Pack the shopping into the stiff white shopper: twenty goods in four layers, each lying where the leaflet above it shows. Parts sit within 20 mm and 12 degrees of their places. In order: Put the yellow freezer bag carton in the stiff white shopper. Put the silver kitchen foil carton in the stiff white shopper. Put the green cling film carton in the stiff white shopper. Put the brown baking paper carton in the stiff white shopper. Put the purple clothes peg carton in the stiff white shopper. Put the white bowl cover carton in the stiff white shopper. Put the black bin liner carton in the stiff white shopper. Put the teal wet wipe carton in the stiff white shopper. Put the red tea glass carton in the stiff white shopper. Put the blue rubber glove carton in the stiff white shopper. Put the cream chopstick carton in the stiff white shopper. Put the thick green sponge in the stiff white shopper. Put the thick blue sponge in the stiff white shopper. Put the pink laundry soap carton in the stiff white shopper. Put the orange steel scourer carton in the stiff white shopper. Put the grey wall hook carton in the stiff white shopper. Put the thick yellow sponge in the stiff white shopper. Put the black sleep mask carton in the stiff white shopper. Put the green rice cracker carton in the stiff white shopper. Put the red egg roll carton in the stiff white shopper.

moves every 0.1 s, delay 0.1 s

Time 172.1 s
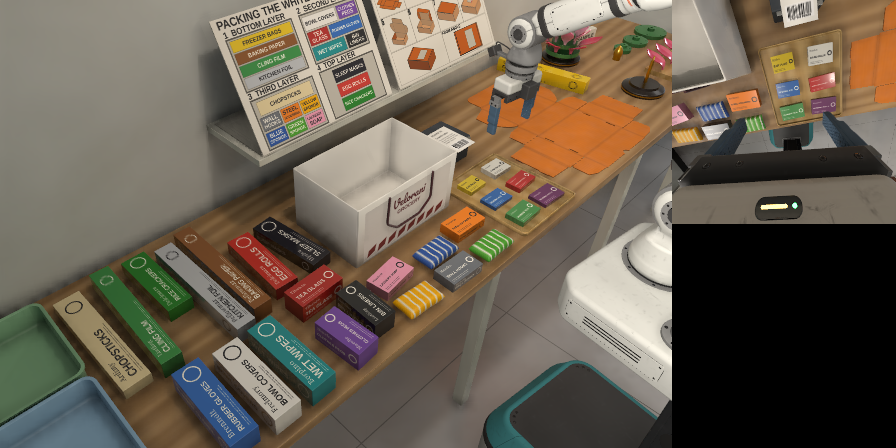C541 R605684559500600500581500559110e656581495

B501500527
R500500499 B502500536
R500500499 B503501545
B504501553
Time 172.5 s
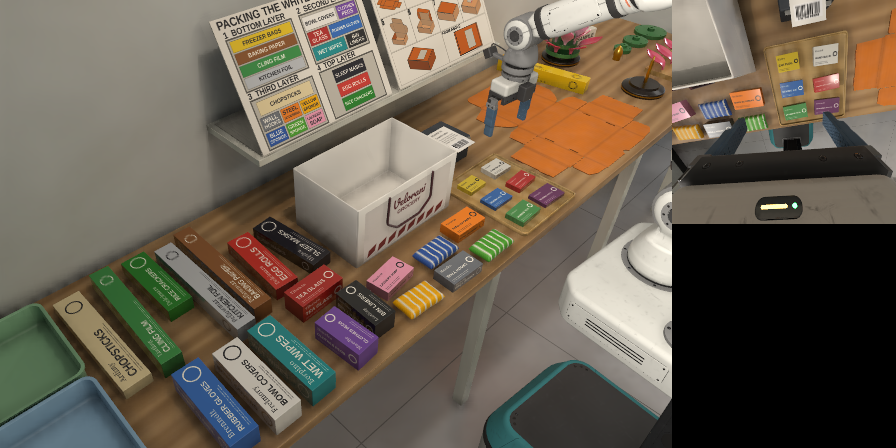C541 R601684556500600500579500562110e655581494

B503501560
R500499499 B504502567
B504503575
B505503583
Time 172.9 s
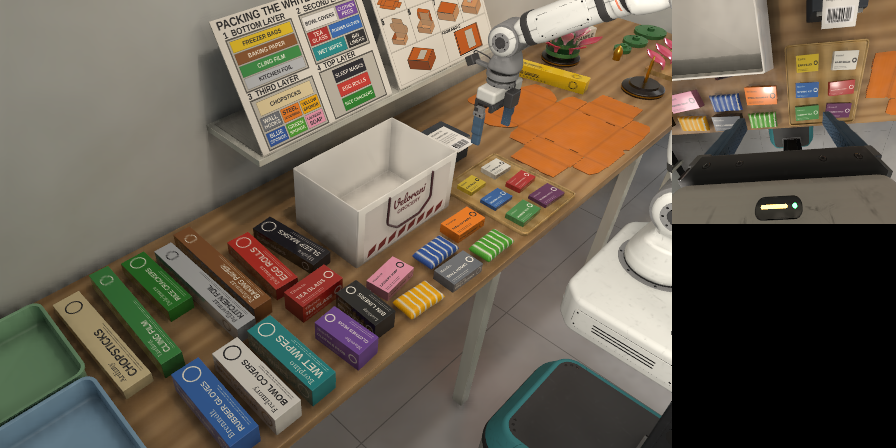C541 R590684547500600500571500570110e651581492

B505504590
B506506595
R498501499 B506506600
B505506602
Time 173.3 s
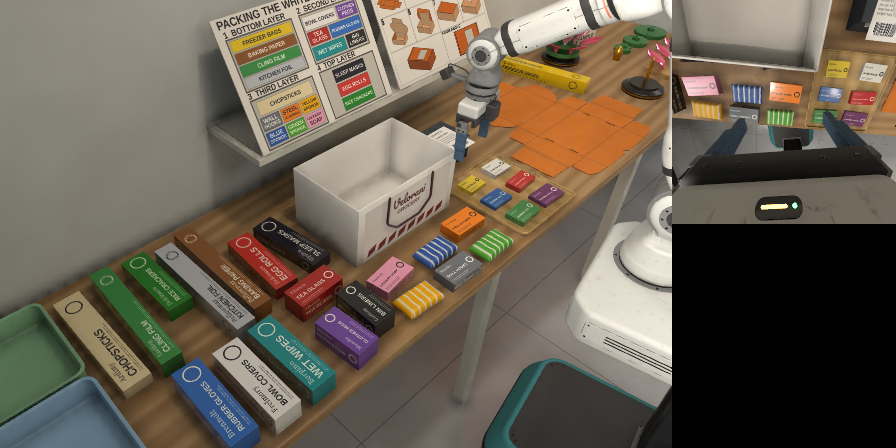C541 R575684531500600500558500582110e645581488

B507509604
B507510604
B506509608
B509513610
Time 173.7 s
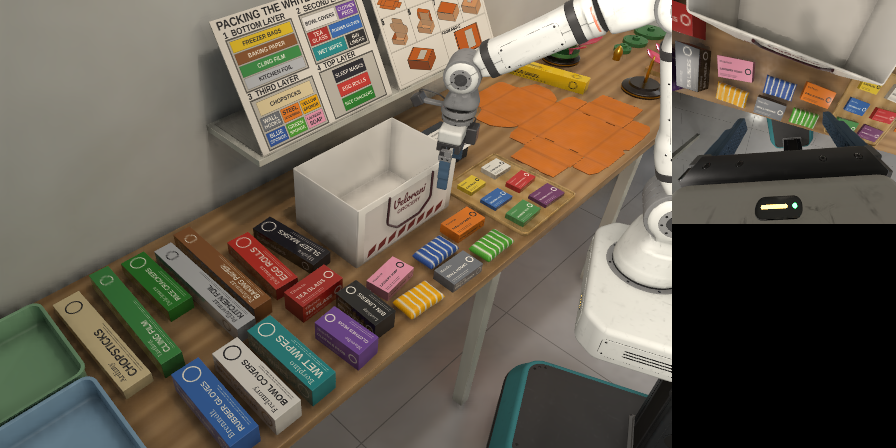C541 R560685507500600500537500593110e639581481

R498501498500499500500 B509515606
B507512606
B508515609
B510520601
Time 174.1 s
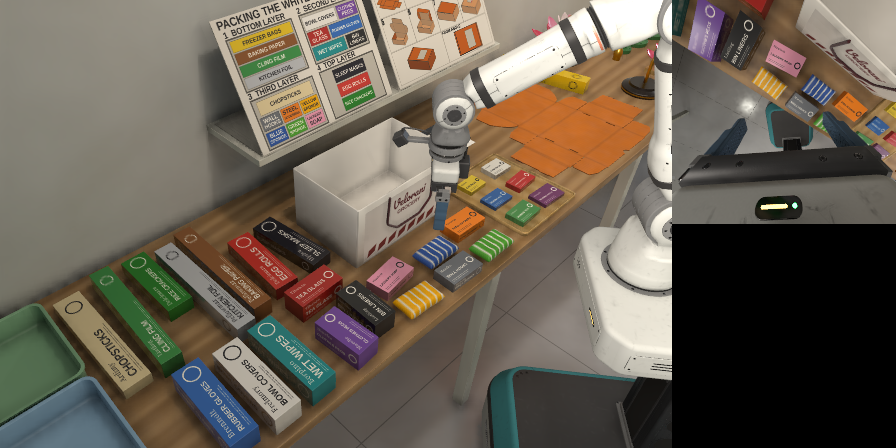C541 R552684476500600500510500600110e634581472

R495503495 B508517598
B507516602
B513523590
B511522584
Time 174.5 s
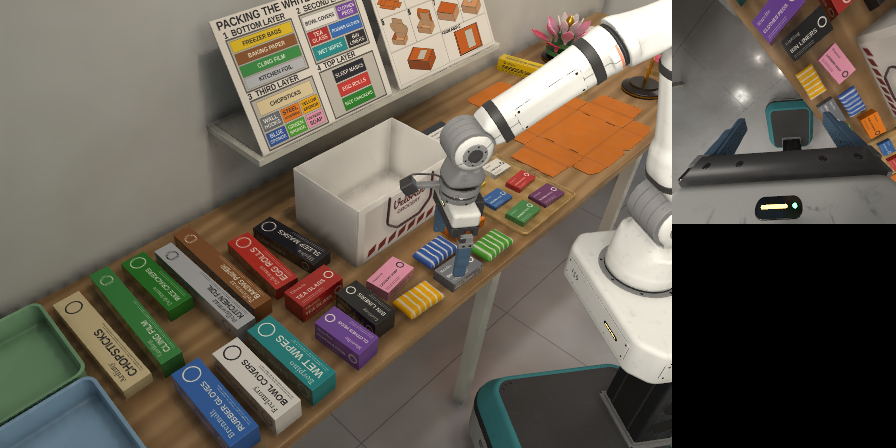C541 R553683443499600499482501598110e632581460

R499501502 B507516580
B507521577
B506524576
B504521579
